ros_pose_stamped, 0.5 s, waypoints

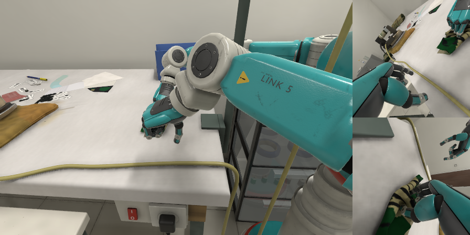R 480 -81 789, 26 1 -96, 0 100 1, 11, tips 9 17 81, 10 46 82, 4 29 45, -6 26 40, -14 26 36. L 450 105 863, 5 -15 -99, -98 18 -8, 27, tips 10 -6 82, 10 -56 83, 4 -29 49, -6 -27 44, -14 -25 39. Camera 398 358 1058, 9 -85 -52, -100 -9 -3
right_pose: {position: {x: 0.4805, y: -0.0809, z: 0.7892}, orientation: {x: 0.003, y: 0.991, z: 0.007, w: 0.133}}
right_gripper: {position: 0.0107}
right_thumb: {thumb_x: 0.0090, thumb_y: 0.0170, thumb_z: 0.0812}
right_index: {index_x: 0.0103, index_y: 0.0464, index_z: 0.0821}
right_middle: {middle_x: 0.0043, middle_y: 0.0289, middle_z: 0.0454}
right_ring: {ring_x: -0.0061, ring_y: 0.0264, ring_z: 0.0400}
right_little: {little_x: -0.0135, little_y: 0.0257, little_z: 0.0360}
left_pose: {position: {x: 0.4500, y: 0.1051, z: 0.8634}, orientation: {x: 0.638, y: -0.766, z: 0.074, w: 0.028}}
left_gripper: {position: 0.0269}
left_thumb: {thumb_x: 0.0099, thumb_y: -0.0056, thumb_z: 0.0821}
left_index: {index_x: 0.0100, index_y: -0.0561, index_z: 0.0830}
left_middle: {middle_x: 0.0040, middle_y: -0.0288, middle_z: 0.0490}
left_ring: {ring_x: -0.0062, ring_y: -0.0269, ring_z: 0.0437}
left_little: {little_x: -0.0145, little_y: -0.0253, little_z: 0.0389}

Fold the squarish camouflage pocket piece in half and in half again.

right_pose: {position: {x: 0.4805, y: -0.0801, z: 0.7875}, orientation: {x: 0.002, y: 0.991, z: 0.007, w: 0.132}}
right_gripper: {position: 0.0343}
right_thumb: {thumb_x: 0.0108, thumb_y: -0.0003, thumb_z: 0.0815}
right_index: {index_x: 0.0101, index_y: 0.0616, index_z: 0.0825}
right_middle: {middle_x: 0.0043, middle_y: 0.0288, middle_z: 0.0480}
right_ring: {ring_x: -0.0060, ring_y: 0.0266, ring_z: 0.0418}
right_little: {little_x: -0.0138, little_y: 0.0255, little_z: 0.0384}
left_pose: {position: {x: 0.4501, y: 0.1056, z: 0.8633}, orientation: {x: 0.638, y: -0.766, z: 0.074, w: 0.028}}
left_thumb: {thumb_x: 0.0101, thumb_y: -0.0059, thumb_z: 0.0820}
left_index: {index_x: 0.0100, index_y: -0.0562, index_z: 0.0830}
left_middle: {middle_x: 0.0039, middle_y: -0.0291, middle_z: 0.0491}
left_ring: {ring_x: -0.0062, ring_y: -0.0269, ring_z: 0.0438}
left_little: {little_x: -0.0144, little_y: -0.0253, little_z: 0.0389}
